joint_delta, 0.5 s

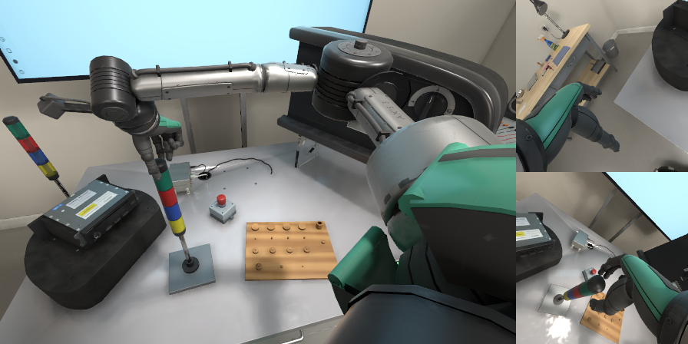R joints 101 43 -95 106 62 -97 98, 508 -172 1189, -1 0 -100, 79 -61 0, 52, tips 15 13 124, 24 79 125, 6 79 126, -10 41 64, -22 39 58. L joints 6 14 -5 119 -9 -96 39, 449 280 1018, -1 0 -100, -82 -57 1, 96, tips 15 12 123, 21 -106 124, 4 -106 125, -13 -107 122, -28 -104 102. Torso joints 414. Base. Head -42 38. Camera 68 -58 1486, 58 -53 -62, -67 -74 0

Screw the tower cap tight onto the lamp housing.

R488579517544499638287499t500501500i500500500m500500500r500500501l501500501 L500499498502498498501500 B500500500
